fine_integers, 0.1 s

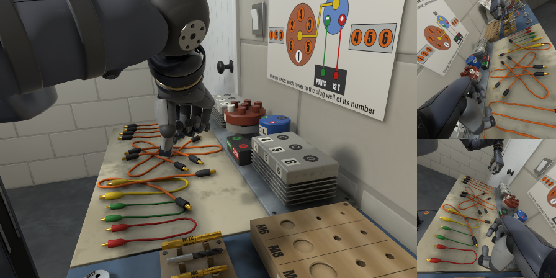R 391 -310 144, -16 6 -98, 34 94 0, 11, tips 17 28 106, 17 66 108, 6 43 74, -10 40 66, -21 39 59. L 436 174 150, -4 -2 -100, -51 86 0, 12, tips 18 -28 106, 18 -66 108, 6 -43 75, -10 -40 66, -21 -39 60. Base. Camera 372 -721 321, 18 91 -37, 98 -21 -6
39070,-30955,14356,-5119,-29232,-490,1134,1713,2833,10596,1729,6602,10810,608,4332,7382,-987,4049,6640,-2094,3869,5944,43588,17358,15029,8219,-29879,104,1191,1785,-2771,10627,1752,-6603,10766,612,-4321,7462,-991,-4015,6595,-2106,-3915,6012,0,0,0

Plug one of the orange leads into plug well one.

39034,-30876,14370,-5136,-29249,-469,1156,1720,2814,10598,1704,6607,10811,605,4334,7375,-993,4059,6658,-2063,3868,5941,45494,13454,11981,9709,-30104,-158,1196,1807,-2767,10622,1691,-6608,10792,609,-4325,7477,-1000,-4003,6628,-2077,-3925,6022,-2,0,4
